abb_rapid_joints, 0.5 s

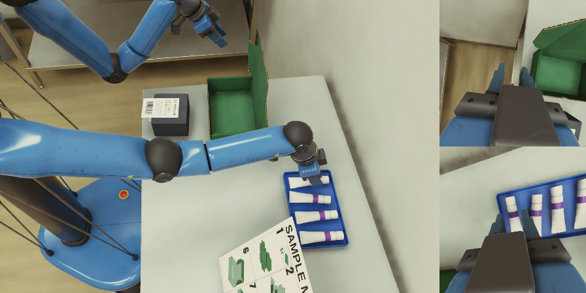R joints -7 53 42 -5 -71 11, 796 -144 938, 41 -3 -91, -6 -100 0, 39. L joints 16 17 123 8 -105 -13, 571 321 1044, 58 2 -82, -2 -100 -4, 34. Torso joints 679. Base. Camera 482 -560 1827, 5 51 -86, 100 -9 0
T_ROB_R: MoveAbsJ [-7.1,52.5,42.3,-4.6,-71.1,11.1], vmax, fine, tool0;
T_ROB_R: g_MoveTo 38.7;
T_ROB_L: MoveAbsJ [15.6,17.3,122.5,8.4,-105.2,-12.9], vmax, fine, tool0;
T_ROB_L: g_MoveTo 34.1;
Set_torso [678.9];
Set_base [0.0,0.0,0.0];

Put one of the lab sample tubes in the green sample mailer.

T_ROB_R: MoveAbsJ [-6.9,53.5,34.4,-4.6,-64.3,10.7], vmax, fine, tool0;
T_ROB_R: g_MoveTo 45.7;
Set_base [0.0,0.1,0.0];
